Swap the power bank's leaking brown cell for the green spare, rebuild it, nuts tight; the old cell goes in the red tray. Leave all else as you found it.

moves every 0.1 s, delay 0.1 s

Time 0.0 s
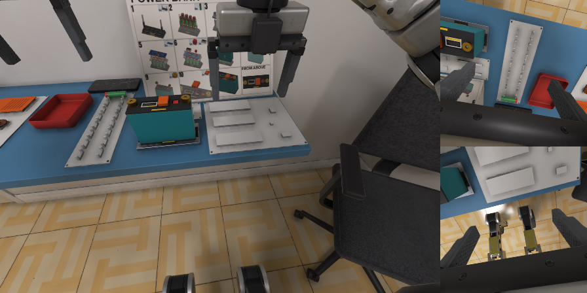C548 R516544322500600500599500511110e580521311 L429532329500600500401500488110e394508275

hold
B498500504
B494500514
B488500528
L499500499 B482499541
R499500499 B477499553
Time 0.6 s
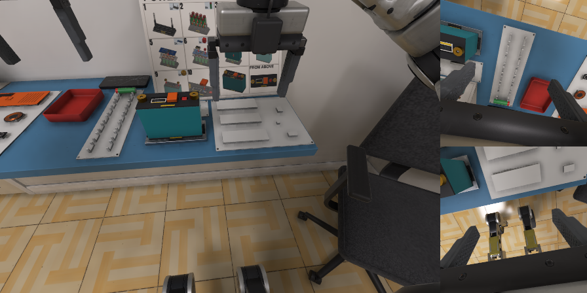C548 R516544322500600500599500511110e580521311 L429532329500600500401500488110e394508275

L499499499 B473498563
R499500500 B470498570
R499499500 L499499499 B468498574
L500500499 B467498575
B468498574
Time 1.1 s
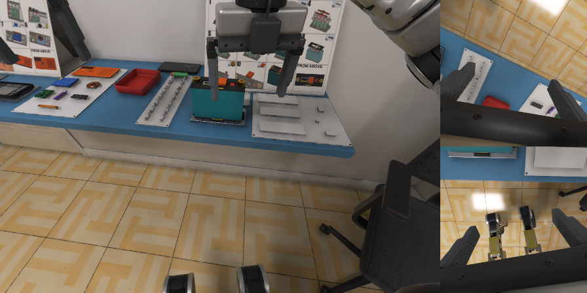C548 R516544322500600500599500511110e580521311 L429532329500600500401500488110e394508274

B470498570
B473498564
B477499554
B482499543
R501501500 L501500501 B487499530
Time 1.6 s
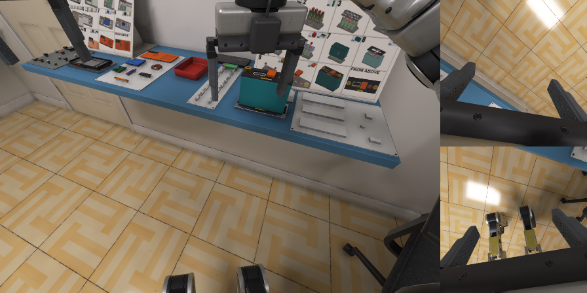C548 R516544322500600500599500511110e580521311 L429532329500600500401500488110e394509275

B493500516
R502500501 L502500501 B501500506
R501500501 B512500503
B524500507
B536501511
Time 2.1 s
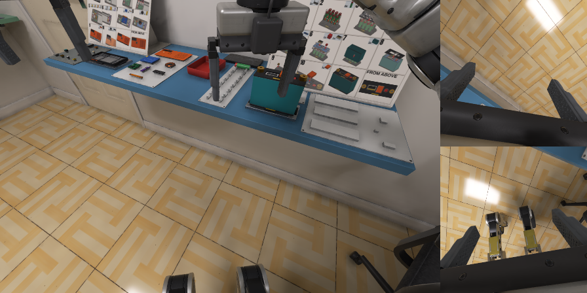C548 R516544322500600500599500511110e580521311 L429532329500600500401500488110e394508275

B546501514
B555501517
B561501519
B564501520
B565501520
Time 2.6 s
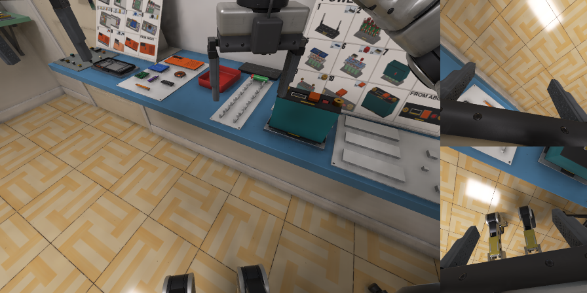C548 R516544322500600500599500511110e580521311 L429532329500600500401500488110e394508275

R499500500 B563501520
B559501519
R500500500 B553501516
B544501513
B533501510
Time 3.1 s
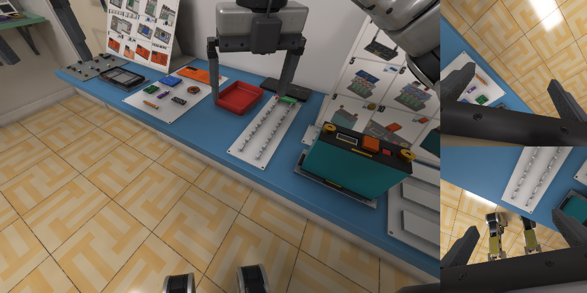C548 R516544322500600499599500511110e580521311 L429532329500600500401500488110e394508274

L500499499 B522500507
hold
B501500495
B499500484
B500500472
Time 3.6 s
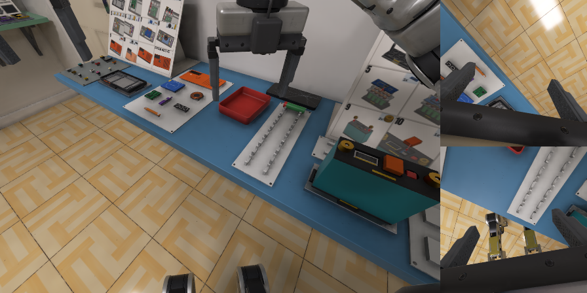C548 R516544322500600500599500511110e580521311 L429532329500600500401500488110e395508275

R501501501 L501501502 B501500460
B501500449
R501500499 L501500500 B500500440
B500500433
L501500500 B500500427
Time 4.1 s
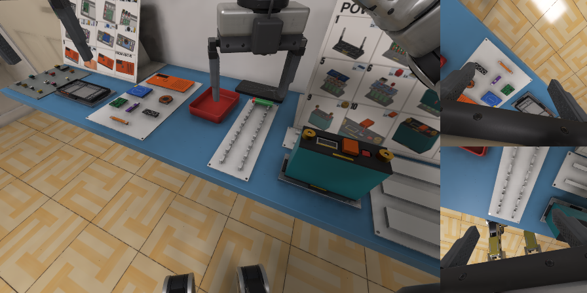C548 R516544322500600500599500511110e580521311 L430532330500600500401500488110e395508275

B500500423
R501500500 B500500422
B500500423
B500500425
B500500430
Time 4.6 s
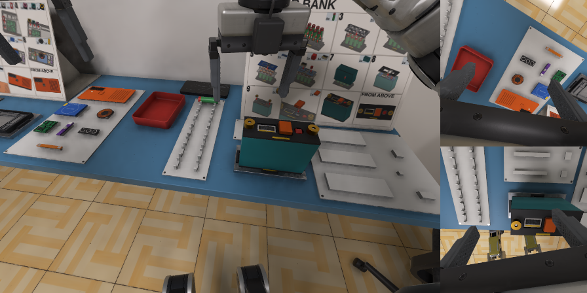C548 R516544322500600500599500511110e580521311 L430532330500600500401500488110e395508275

B500500437
R499500500 B500500445
B500500455
B500500466
L499500499 B500500478
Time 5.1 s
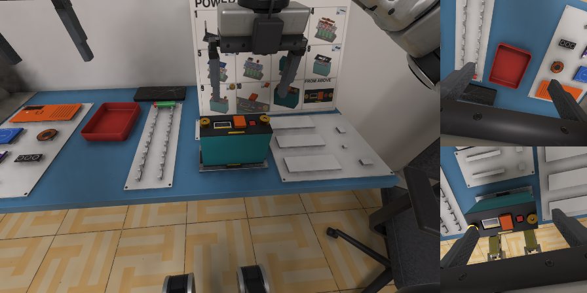C548 R516544322500600500599500511110e580521311 L430532330500600500401500488110e395508275

R499500500
L498500499
hold
L500500500
hold
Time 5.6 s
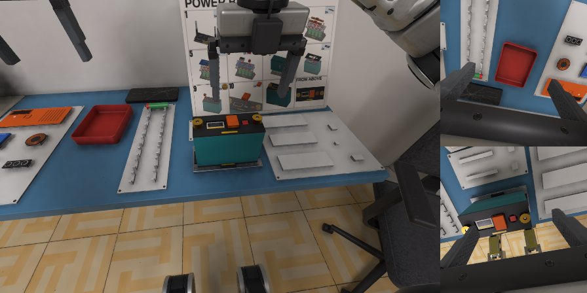C548 R516544322500600500599500511110e580521311 L429532329500600500401500488110e394508275

hold
hold
R501501499500516500460e507484495
R501501499500532500460e514468489
R502501499500545500460e514460485
R503502498500552500462e511470487
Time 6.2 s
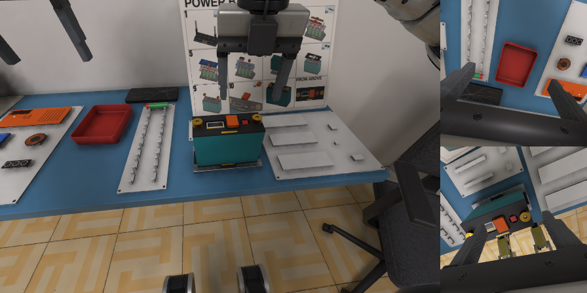C548 R516545321500600500598500480067e584510307 L429532329500600500401500488110e394508275

R504502498500556500500
R503502498500557500500
R502502499500557501500
R502502498500556501500e505490494
R503503498500556500500
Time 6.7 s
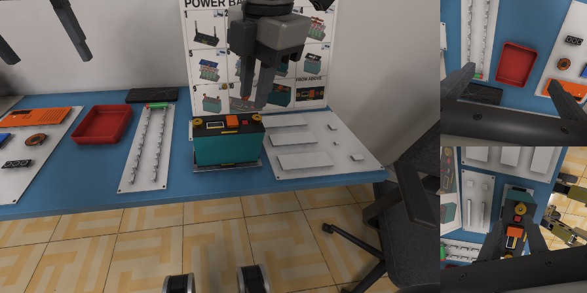C548 R518546320500600499533500406032e587504304 L429532329500600500401500488110e394508275

R503502498500557499500
R503502498500557500500
R503502499501557500500
R503503499501557500500e503488492
R503503498500556500500
